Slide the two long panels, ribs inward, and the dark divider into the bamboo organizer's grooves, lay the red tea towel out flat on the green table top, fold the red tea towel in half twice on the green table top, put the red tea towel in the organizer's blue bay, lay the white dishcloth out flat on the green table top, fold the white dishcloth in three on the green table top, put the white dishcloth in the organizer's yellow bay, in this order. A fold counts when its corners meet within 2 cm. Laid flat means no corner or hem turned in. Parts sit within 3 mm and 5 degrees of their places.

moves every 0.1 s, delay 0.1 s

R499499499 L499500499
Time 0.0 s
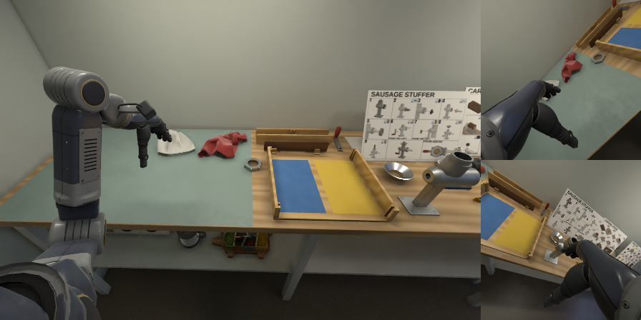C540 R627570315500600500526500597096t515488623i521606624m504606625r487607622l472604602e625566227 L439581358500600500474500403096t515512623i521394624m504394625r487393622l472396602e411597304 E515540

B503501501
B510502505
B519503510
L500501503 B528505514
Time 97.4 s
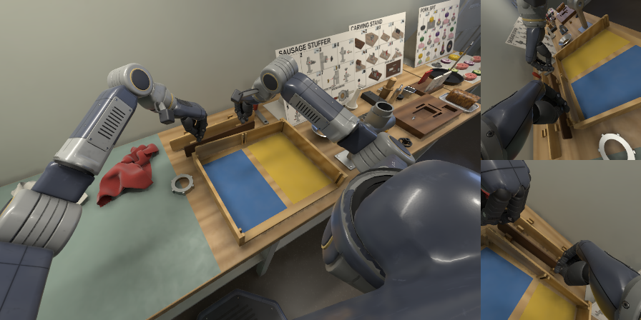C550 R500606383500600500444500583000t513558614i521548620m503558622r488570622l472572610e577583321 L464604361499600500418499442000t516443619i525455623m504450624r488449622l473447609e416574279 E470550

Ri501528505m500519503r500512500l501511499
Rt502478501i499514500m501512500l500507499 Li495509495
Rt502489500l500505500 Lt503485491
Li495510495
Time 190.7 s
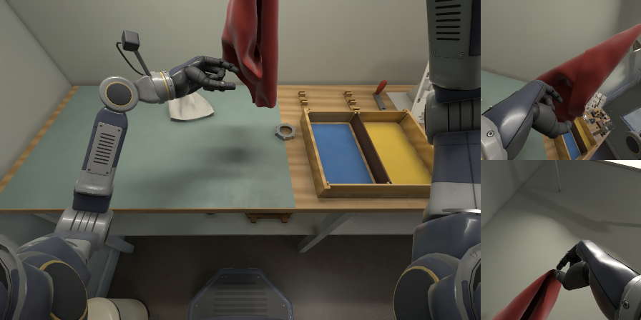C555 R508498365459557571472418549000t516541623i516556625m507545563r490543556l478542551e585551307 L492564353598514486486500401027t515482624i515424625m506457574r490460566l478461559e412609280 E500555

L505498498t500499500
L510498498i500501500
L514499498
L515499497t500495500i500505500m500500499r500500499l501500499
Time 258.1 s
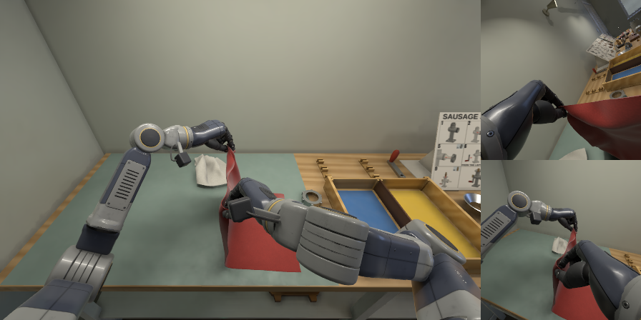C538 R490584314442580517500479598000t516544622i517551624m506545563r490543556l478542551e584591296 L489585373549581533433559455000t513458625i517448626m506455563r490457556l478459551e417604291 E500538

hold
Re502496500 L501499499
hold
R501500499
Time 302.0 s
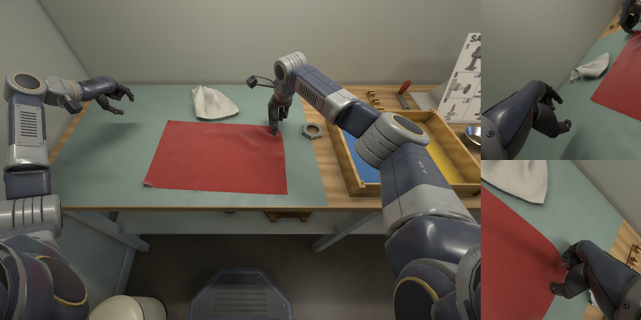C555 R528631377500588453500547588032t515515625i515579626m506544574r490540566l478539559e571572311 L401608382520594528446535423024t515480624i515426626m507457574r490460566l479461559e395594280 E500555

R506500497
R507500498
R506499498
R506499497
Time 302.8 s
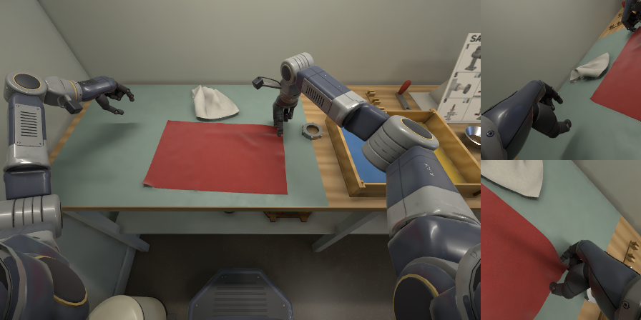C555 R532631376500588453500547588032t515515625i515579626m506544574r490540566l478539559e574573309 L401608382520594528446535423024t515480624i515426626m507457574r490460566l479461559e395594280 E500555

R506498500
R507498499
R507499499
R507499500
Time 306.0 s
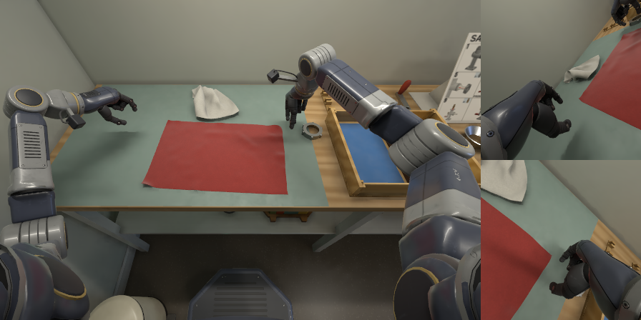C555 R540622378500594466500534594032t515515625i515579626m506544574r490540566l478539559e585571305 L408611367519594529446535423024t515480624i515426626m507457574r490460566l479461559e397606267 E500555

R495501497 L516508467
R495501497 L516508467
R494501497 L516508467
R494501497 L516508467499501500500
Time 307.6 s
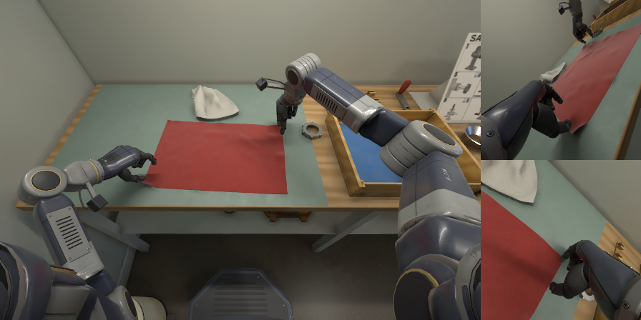C555 R534628376500594466500534594032t515515625i515579626m506544574r490540566l478539559e582574306 L427627329520594528446534423024t515480624i515426626m507457574r490460566l479461559e431627240 E500555

R501506499 L501510498
R501506499 L501509499
R501506499 L500509499
R501504500 L500507499
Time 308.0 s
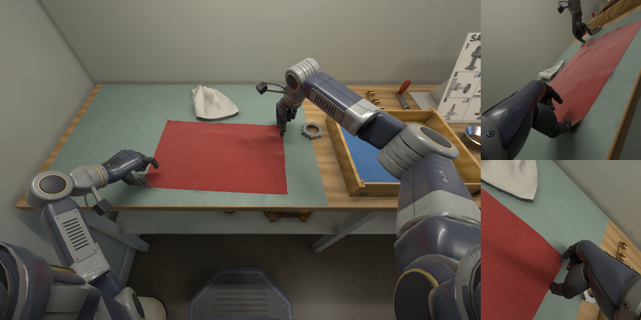C555 R534631376500594466500534594032t515515625i515579626m506544574r490540566l478539559e581575306 L427631329520594528446534423024t515480624i515426626m507457574r490460566l479461559e435628239 E500555

R500502500 L500504499
hold
hold
Lt500501501
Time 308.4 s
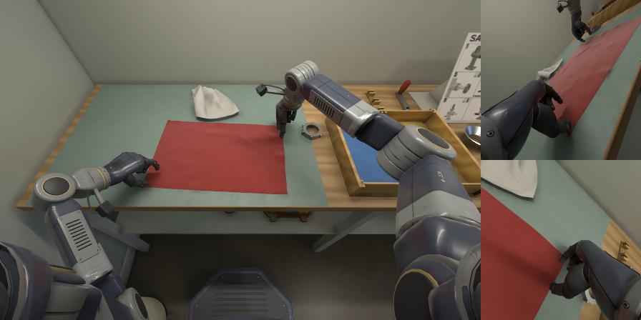C555 R534632377500594466500534594032t515515625i515579626m506544574r490540566l478539559e581575306 L427632329520594528446534423023t515480625i515426626m507457574r490460566l479461559e435628239 E500555

hold
Lt500502501
hold
hold
hold
Lt500503500
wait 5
Lt501503500
hold
hold
hold
Lt500504500
hold
hold
hold
L500501499
Lt500503501
hold
R500498498 L501499500
R500496498 L501497501
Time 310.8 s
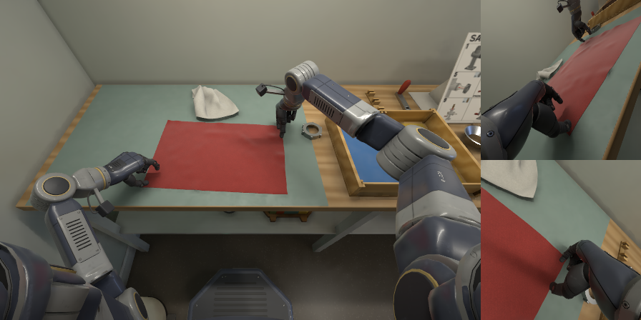C555 R534631376500594466500534594032t515515625i515579626m506544574r490540566l478539559e581575306 L427632329520594528446534423026t515482625i515426626m507457574r490460566l479461559e435628239 E500555

R499494498 L502494502
R499492497 L504490502t501500500
R499491495 L505488502t500498500
R499490495 L505487503
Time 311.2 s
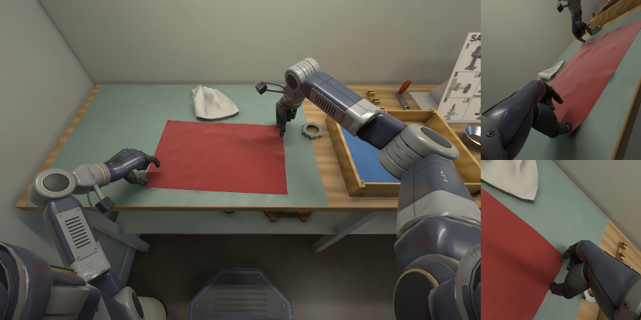C555 R533628375500594466500534594032t515515625i515579626m506544574r490540566l478539559e582574306 L429628331520594528446534423026t515482625i515426626m507457574r490460566l479461559e432627240 E500555

R499490496 L504487503t500498500
R498490496 L504488504
R498490496 L504488504
R498491497 L503488503
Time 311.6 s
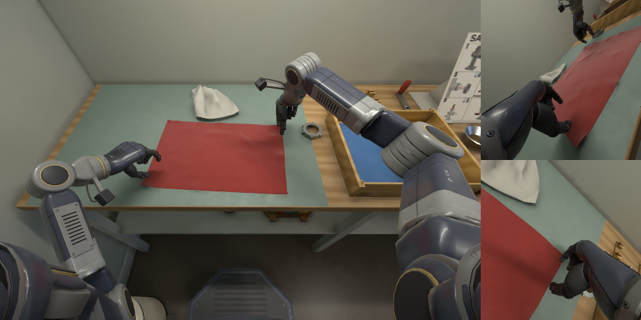C555 R533624374500594466500534594032t515515625i515579626m506544574r490540566l478539559e583573306 L430623333520594528446534423025t515481625i515426626m507457574r490460566l479461559e427626242 E500555

R499494497 L502491502
R499496498 L501495501e492497500
R499497499
hold
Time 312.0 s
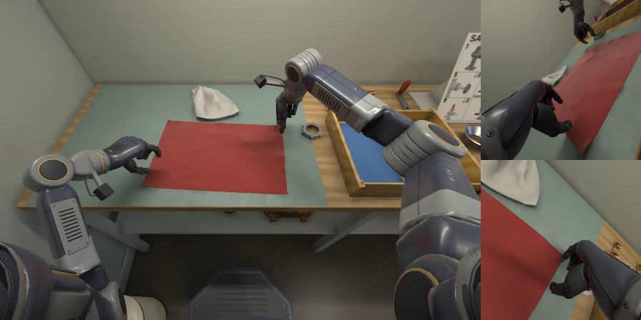C555 R532623374500594466500534594032t515515625i515579626m506544574r490540566l478539559e583572306 L430621334520594528446534423025t515481625i515426626m507457574r490460566l479461559e424626242 E500555

hold
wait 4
L499500499
hold
hold
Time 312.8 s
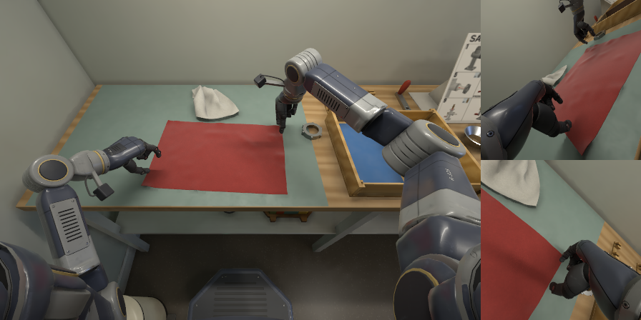C555 R532623374500594466500534594032t515515625i515579626m506544574r490540566l478539559e583572306 L430621334520594528446534423025t515481625i515426626m507457574r490460566l479461559e424626242 E500555

hold
R500500494502499501500 L501499499
R498500488505497501500t500502500i500499500e513503492 L501500500500499500500t500499500i500501500
R496500480508494502500t500506499i500494499m500500499r500500499 L502501500
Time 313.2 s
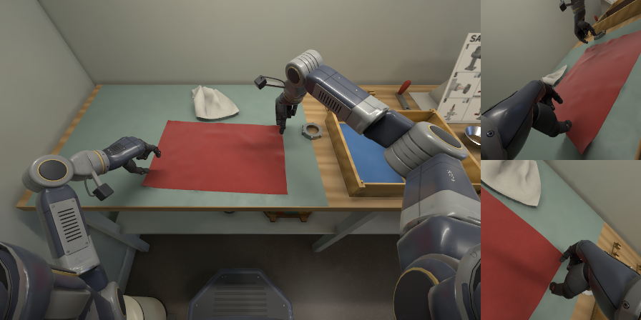C555 R531623371500595469498531595031t515515625i515579626m506544574r490540566l478539559e586573304 L430621334520594528446534423025t515481625i515426626m507457574r490460566l479461559e424626242 E500555

R495500473511491503500t500503500i500497500m500499500r500501500 L503501500500499501500t500498500
R494500469513490504500t500506499i500495499m500500499 L503501500499498501500i500501500
R493499468514489504500t500501500i500499500m500500501r500500501 L502501501499498500500i500501500
R492499467513489504500t500504500i500495500m500500499r499500500e522515472 L502501501500498500500t500494499i500506499m500500499r500500499
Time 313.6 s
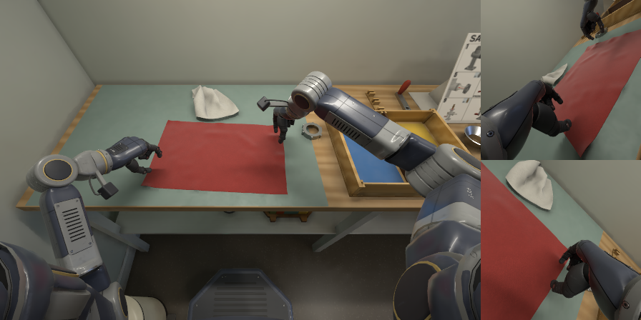C555 R528623358498600491480508598023t515520624i515574625m506544574r490540566l478539559e597581293 L431622335518594527448533421022t515479625i515428626m507457574r490460566l479461559e425626242 E500555

R492499467513489504500t500501501i500499501m500500501 L502502501500498501500t500498500i500501500m499500500r500500499
R492500468513489503500t500505500i500495500m500500499r500500499 L502502501499498501500t500494499i500505499m500500499
R492500468513489503500t500501500i500499500m500500501r501500500 L503502501499498500500t499500500i500499500m500500501r500500501
R493501467514489504500e514518462 L503502501500498500500i499500500
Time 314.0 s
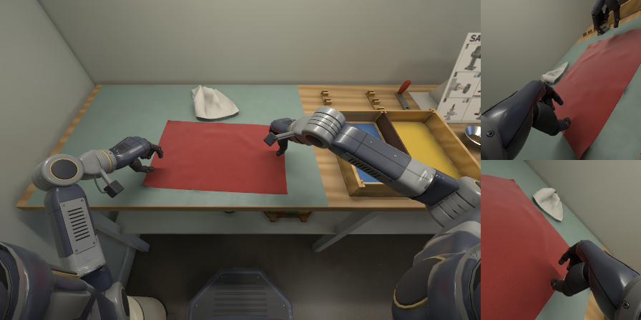C555 R525623347493599508466490593018t515524624i515570625m506543574r490540566l478539559e604588279 L432623336517595527450532419015t515474624i515431625m506457573r490460566l479461559e426626242 E500555

R494502467513490504500t500499500i500499500 L503502501500498501500t500501500i500499500
R494502470512490504500t500505499i500494499m500500499r500500499 L502502500t500496499i500504499m500500499r500500499
R494503474511491503500t500501500i500499500m500501500r499500500 L502504500500499500500t501500500i500499500m500499500r500500499
R496507482506495502500t500504499i500496499m500500499 L501508500t500496500i500503500m500500499
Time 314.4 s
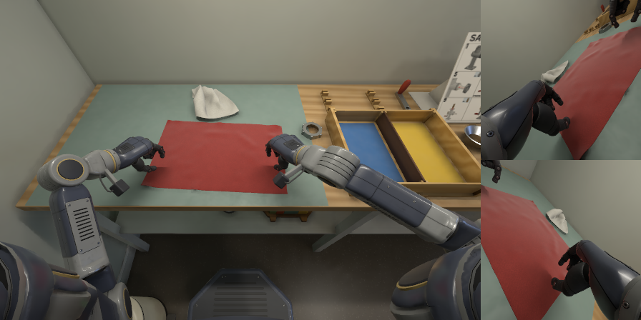C555 R521624334485595527453469583015t515525624i515568625m506544574r490540565l478539559e609595261 L433625336516595527452531418015t515474624i515431625m506456574r490460566l479461559e428627242 E500555

R498511490t500499500i500502500m500500501r500500501 L500510500t501493499i501506499m500500497r500500497l500500498
R500512495 L500511499i501508499
R500512497t500498501 L500512499t500505501i500497501m500500502r500500501l500500501
R501512497 L500511499m500500502r500500502
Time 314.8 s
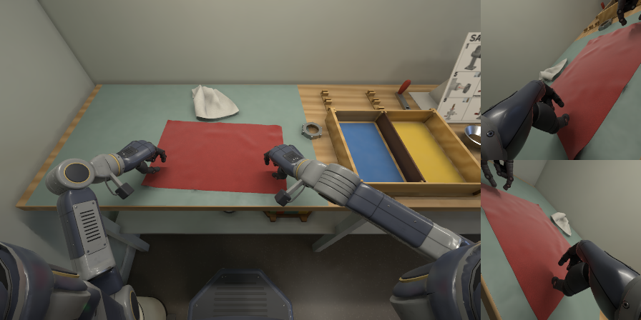C555 R521629332484595527453469582016t515525624i516569625m506543575r490540566l478539559e608598255 L433630336516595527452531418011t516471624i516434625m506457573r490460564l479461559e432628241 E500555

R501511497 L499510499t499507501i499495501m500500502r500500502
R501508498 L499507499m500500501r500500501
R500505498 L500504499
R500502499 L500502499
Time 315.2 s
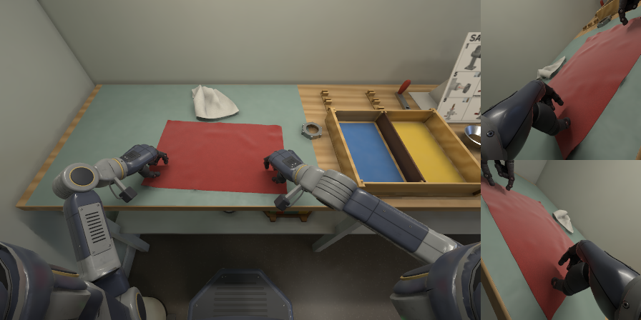C555 R521632331484595527453469582017t515524624i516569625m506543575r490540566l478539559e607600253 L433633336516595527452531418016t515475624i515431625m507457574r490460566l479461560e435628240 E500555

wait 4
R499501500
hold
Rt500499500
R500500500 Lt500502500
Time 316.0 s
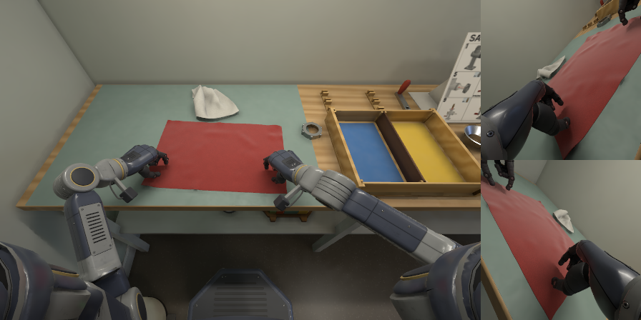C555 R521633332484595527453469583016t515525624i516569625m506543575r490540566l478539559e607600253 L433633336516595527452531418016t515475624i515431625m507457574r490460566l479461560e435628240 E500555

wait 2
R500500498 L501500498t500502501
R501500496 L502500495
R503501493 L503501492
R504501491t500498500 L503501490
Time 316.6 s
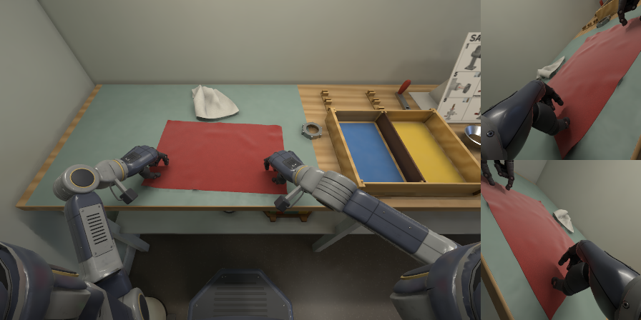C555 R522633330484595527453469583015t515526624i516569625m506543575r490540566l478539559e608599252 L434633334516595527452531418015t514474624i515431625m507457574r490460566l479461560e438628239 E500555

R504501490 L503501487
R503501489 L503501486t502505501
R504501489t499496501 L504500486
R504500489t499495501 L505500486
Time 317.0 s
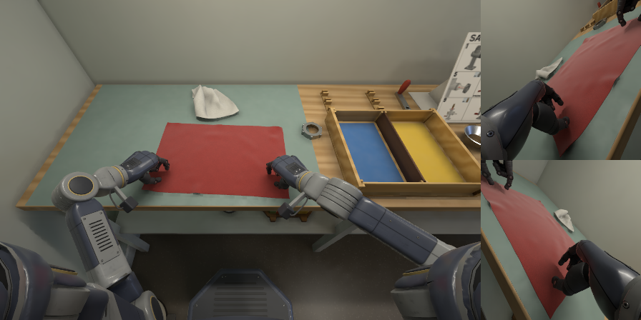C555 R524633326484595527453469582014t515527624i516569625m506543575r490540566l478539559e609599247 L436633329516595527452532418016t515475625i515431625m507457574r490460566l479461560e446628238 E500555

R504500489 L504501485t502505501
R504500489t500494501 L504501485
R504501489 L504501485t502505500
R504501489 L504501485
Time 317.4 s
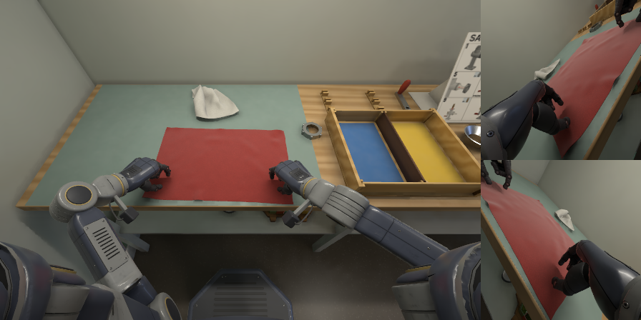C555 R525633322484595527453469582016t515525624i516569625m506543575r490540566l478539559e610597242 L438633323516595527452532418016t515475625i515431625m507457574r490460566l479461560e456628237 E500555

R504501488 L504501486t501505500e523495501
R504501488t500494501 L503501486499500500500
R504501489t501494501 L503501486t501505501
R503501491 L503501487
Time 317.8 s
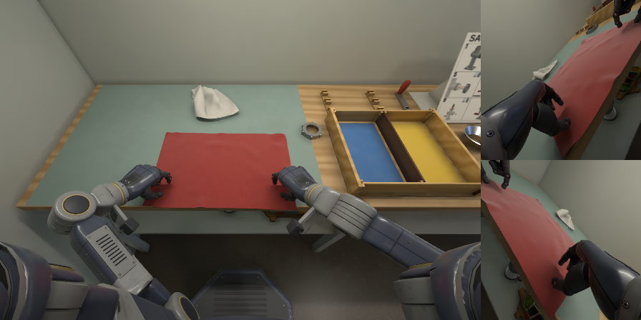C555 R527633317484595527453469582016t515525624i516569625m506543575r490540566l478539559e612595236 L440633317516595527452531418017t515476624i515431625m507457574r490460566l479461560e464626237 E500555

R503501493 L503501490
R502501495 L501501494
R501501497 L500501497500500500500t501504501
Rt500494501 Lt500504501
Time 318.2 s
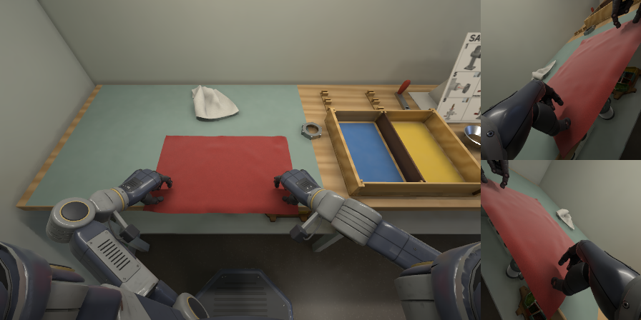C555 R528633315484595527453469582016t516525624i516569625m506543575r490540566l478539559e612594234 L440633315515595527452531418017t515476624i515431625m507457574r490460566l479461560e468624237 E500555

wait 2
R500502499
Li500499500
Rt499495501 L499500499
L498497499t501505500i500498500
Rt499494501 L498493500t500505500
L498489502i500498500
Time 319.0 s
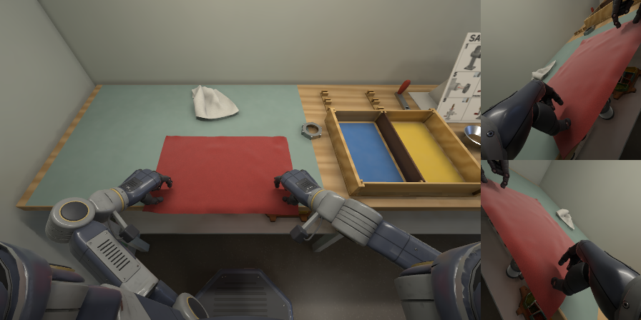C555 R528633315484595527453469582016t515525625i516569625m506543575r490540566l478539559e612594234 L440631315516595526452531418022t516480625i515429626m507457574r490460566l479461560e466625237 E500555

L498488504t500499500
L497490507500499500500t500501500i500496500
L495493516497495501500
L493496525494491502500i500497500
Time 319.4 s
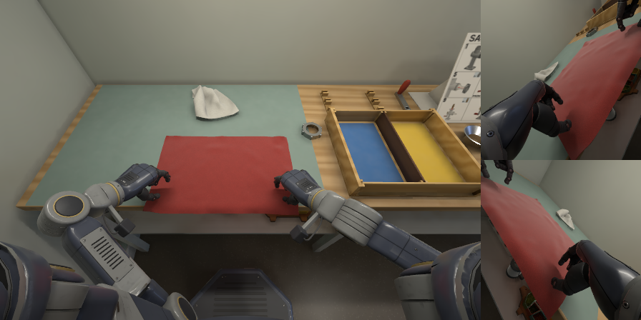C555 R528633315484595527453469582017t515525625i516569625m506543575r490540566l478539559e612594234 L438627320514596525454529416025t515481625i515426626m507457574r490460566l479461560e456627237 E500555

L492499532493488502500t500504500i500496500
L492501535492488502500t500503500
L491501537492488503500t500505500i500495500
L491500537493487503500t500503500i500497500e440486528
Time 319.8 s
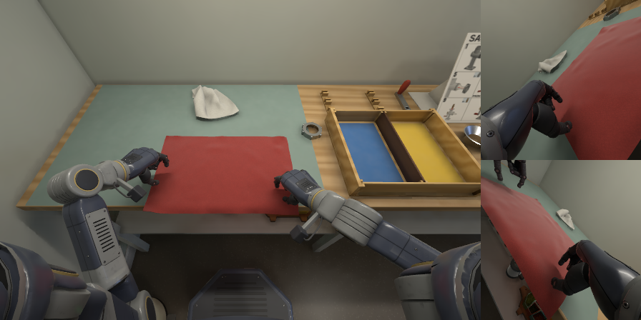C555 R528633315484595527453469582017t515524625i516569625m506543575r490540566l478539559e612594234 L435627332508599515467517407030t515484625i515422626m507457574r490460566l479461560e428627243 E500555

Rt500494500 L492499536493487502500t500506500i500494500
L493500535493488502500t500503500i500497500
L493501532494488503500t500506500i500494500
L493502527494489503500
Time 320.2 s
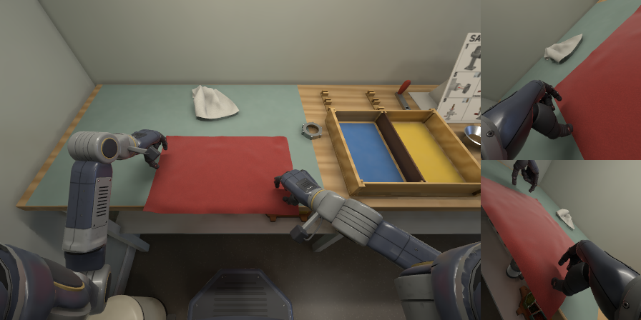C555 R528633315484595527453469582017t515524624i516569625m506543575r490540566l478539559e613594234 L432628348502600504484505401038t515489625i515417626m507457574r490460566l479461560e412619259 E500555

L496504519497493501500
L498507511
L499509505
Rt500495501 L500509503
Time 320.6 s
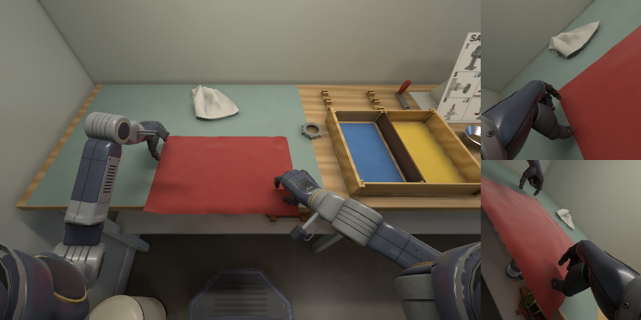C555 R528633315484595527453469582017t515524624i516569625m506543575r490540566l478539559e612593234 L430630355500600500493500400043t515493625i515413626m507457574r490460566l479461560e410617263 E500555

L500509503
L500509503
L500507502
Rt500495501 L500504501
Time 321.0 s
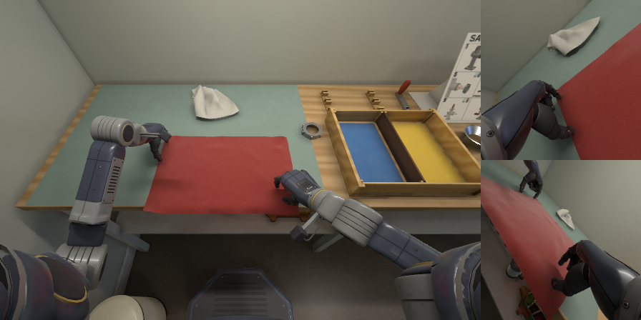C555 R528633315484595527453469582017t515524624i516569625m506543575r490540566l478539559e612593234 L430634357500600500493500400044t515494625i515413626m507457574r490460566l479461560e411617263 E500555

Li500501500
Lt500495500i500505500m500500499r500500499l500500499
Lt500491500i500508500m500500497r500500497l500500497
Ll501500497
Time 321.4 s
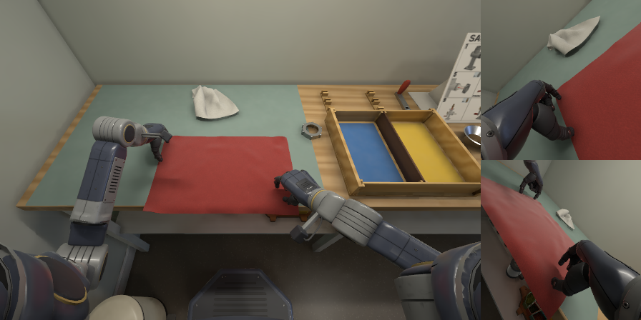C555 R528633315484595527453469582017t515524624i516569625m506543575r490540566l478539559e612594234 L430635358500600501493501400043t515494625i515415625m507457574r490460565l479461559e411617264 E500555

Lm500500497r500500497
L499503498t501491500i501507500m500500497r500500497l501500498
L499503497t501494500i501505500m500500497l500500498
Rt499495501 L500503496t501490499i501508499m500500497r500499497l500500498
